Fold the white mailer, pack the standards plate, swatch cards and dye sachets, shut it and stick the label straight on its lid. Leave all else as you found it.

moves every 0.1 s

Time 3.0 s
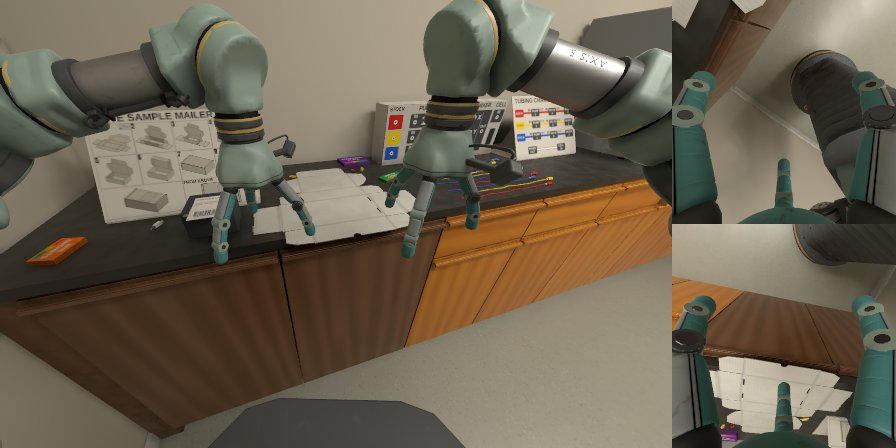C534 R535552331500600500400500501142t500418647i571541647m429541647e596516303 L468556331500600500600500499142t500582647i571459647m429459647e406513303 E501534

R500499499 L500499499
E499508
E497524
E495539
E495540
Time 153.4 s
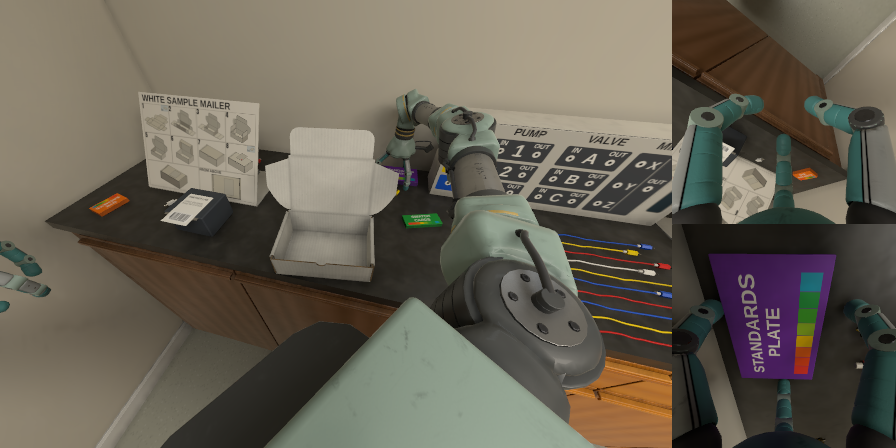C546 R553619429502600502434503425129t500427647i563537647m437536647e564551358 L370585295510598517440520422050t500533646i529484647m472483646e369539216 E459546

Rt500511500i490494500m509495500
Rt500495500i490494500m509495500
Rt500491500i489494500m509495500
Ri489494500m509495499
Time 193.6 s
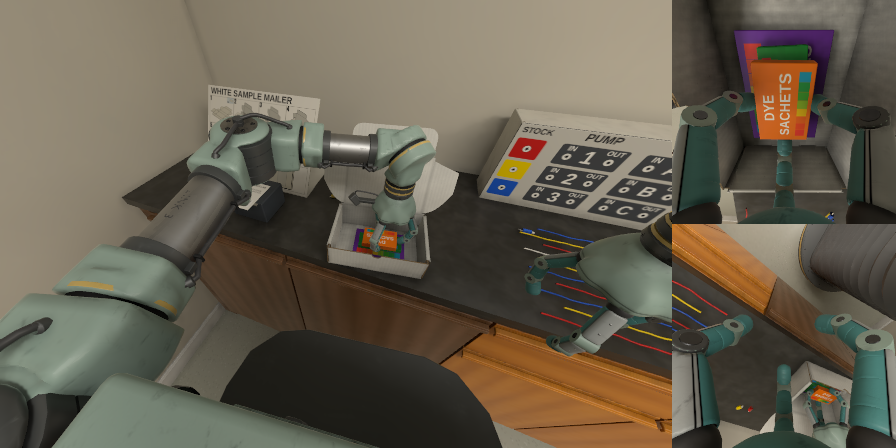C546 R580581285500600500402500522073t500455646i539522646m461522647e640536250 L531610346500600500469500595056t500537646i534482646m471485646e461546337 E513546

Lt500501500i501500500m499500500
Lt500502500i502499500m498499500
Lt500502500i503499500m497498500
Lt500503500i503498500m496498500
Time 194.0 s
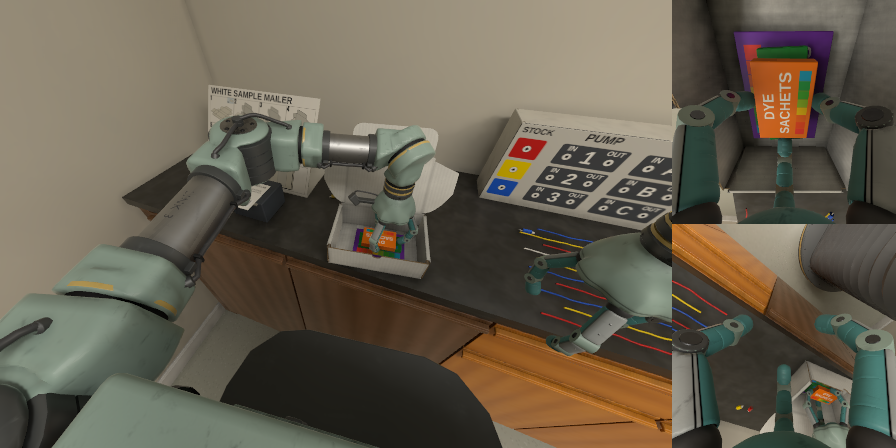C546 R580581285500600500402500522073t500455646i539522646m461522647e640536250 L531610346500600500469500595062t500540646i537480646m469483646e461546337 E513546

Lt500508500i507495500m490494500
Lt500507500i505496500m491494500
Li502498500
Lm497497500
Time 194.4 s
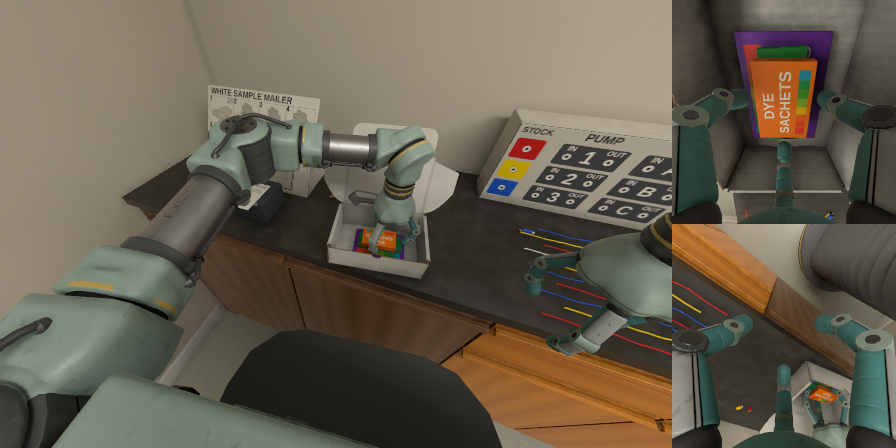C546 R580581285500600500402500522073t500455646i539522646m461522647e640536250 L531610346500600500469500595078t500547646i541476646m460477646e461546337 E513546

Lm499498501
Lm499499501
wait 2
R501497513505489499500t500501500i499500500 L498498499t500508500i507495500m493496500
R503495527511478498500m501499500 L497499498t500504501i504498501m496498500
R506494538515470497500t500505499i494497499m506496499 L497503498t500511501i510494501m490494500
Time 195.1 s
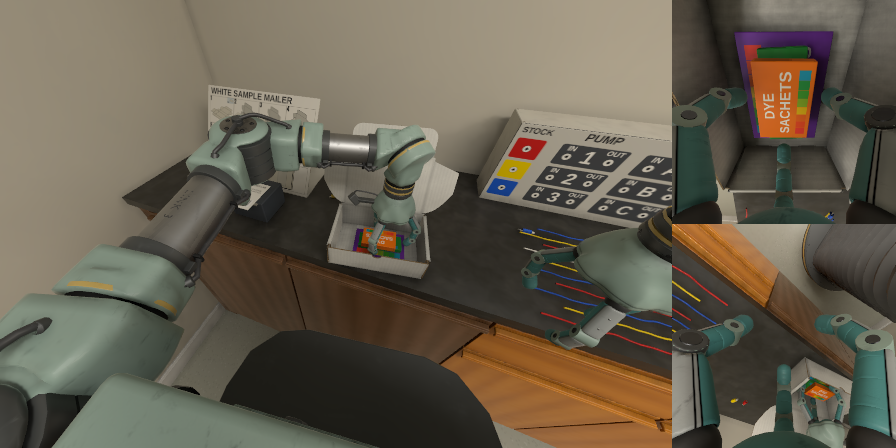C546 R581580289501600505401500511073t500456646i538522646m461522647e639536251 L531610346500600500469500595088t500553647i545474646m455474647e461546337 E513546

R507494540516468497500t500502500i499499500m502499500 L497508498t500511500i510494500m490494500
R507494541516468497500t500506499i493496499m507496499 L498513498
R506494541516468497500t500500501i501500501m499501501 L498516498
R505495541516469497500 L499518499
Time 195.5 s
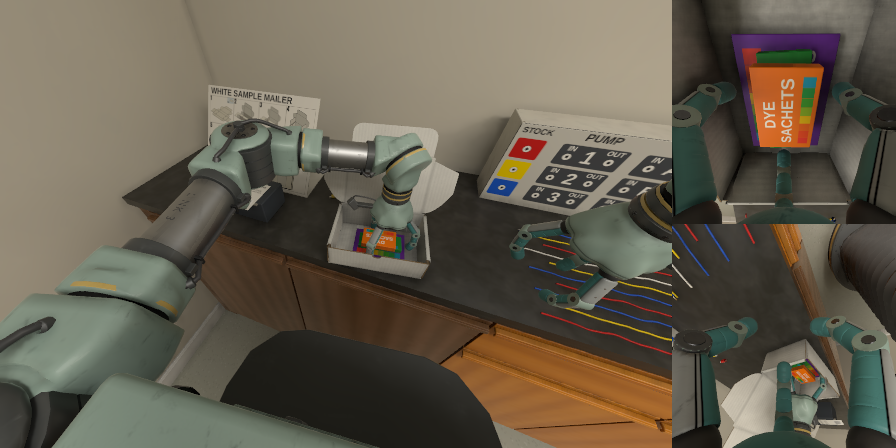C546 R583579304498597524404505472062t500461646i534519646m467519646e640537250 L531614346500600500469500595110t500563647i554469647m446469647e461548337 E513546

R505495540516469497500i502501501m498501501 L499518499
R505494541516469497500 L499512499
R506493541516468497500t500501500i499500500m501500500
R507494542516468497500
